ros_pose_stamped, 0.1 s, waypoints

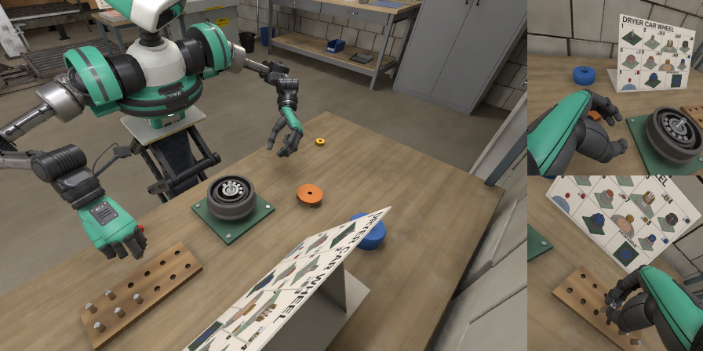R 526 -351 972, 0 0 -100, 99 14 0, 2, tips 14 37 124, 24 53 126, 6 55 125, -10 40 61, -21 39 55. L 510 102 993, 0 -74 -67, -100 0 0, 28, tips 15 -25 124, 24 -68 125, 6 -68 125, -10 -41 66, -22 -40 60. Base. Camera 942 -368 1471, -53 51 -68, 69 72 0
right_pose: {position: {x: 0.5262, y: -0.3506, z: 0.9720}, orientation: {x: -0.657, y: -0.754, z: 0.000, w: 0.001}}
right_gripper: {position: 0.0024}
right_thumb: {thumb_x: 0.0145, thumb_y: 0.0366, thumb_z: 0.1238}
right_index: {index_x: 0.0240, index_y: 0.0529, index_z: 0.1258}
right_middle: {middle_x: 0.0061, middle_y: 0.0551, middle_z: 0.1251}
right_ring: {ring_x: -0.0098, ring_y: 0.0404, ring_z: 0.0608}
right_little: {little_x: -0.0209, little_y: 0.0395, little_z: 0.0550}
left_pose: {position: {x: 0.5100, y: 0.1020, z: 0.9931}, orientation: {x: 0.646, y: -0.646, z: 0.288, w: 0.288}}
left_gripper: {position: 0.0277}
left_thumb: {thumb_x: 0.0146, thumb_y: -0.0253, thumb_z: 0.1245}
left_index: {index_x: 0.0236, index_y: -0.0679, index_z: 0.1254}
left_middle: {middle_x: 0.0061, middle_y: -0.0681, middle_z: 0.1251}
left_ring: {ring_x: -0.0101, ring_y: -0.0405, ring_z: 0.0656}
left_little: {little_x: -0.0217, little_y: -0.0395, little_z: 0.0595}
base: {forward: 0.0000, left: 0.0000, turn_left: 0.000}

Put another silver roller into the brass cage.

right_pose: {position: {x: 0.5145, y: -0.2828, z: 0.9889}, orientation: {x: -0.720, y: -0.694, z: 0.000, w: 0.001}}
right_gripper: {position: 0.0000}
right_thumb: {thumb_x: 0.0165, thumb_y: 0.0486, thumb_z: 0.1198}
right_index: {index_x: 0.0220, index_y: 0.0460, index_z: 0.1228}
right_middle: {middle_x: 0.0061, middle_y: 0.0486, middle_z: 0.1221}
right_ring: {ring_x: -0.0099, ring_y: 0.0405, ring_z: 0.0596}
right_little: {little_x: -0.0208, little_y: 0.0400, little_z: 0.0529}
left_pose: {position: {x: 0.5106, y: 0.1025, z: 0.9926}, orientation: {x: 0.650, y: -0.641, z: 0.290, w: 0.286}}
left_gripper: {position: 0.0274}
left_thumb: {thumb_x: 0.0146, thumb_y: -0.0254, thumb_z: 0.1245}
left_index: {index_x: 0.0236, index_y: -0.0678, index_z: 0.1255}
left_middle: {middle_x: 0.0058, middle_y: -0.0673, middle_z: 0.1254}
left_ring: {ring_x: -0.0101, ring_y: -0.0405, ring_z: 0.0650}
left_little: {little_x: -0.0215, little_y: -0.0395, little_z: 0.0595}
base: {forward: 0.0003, left: -0.0001, turn_left: -0.001}
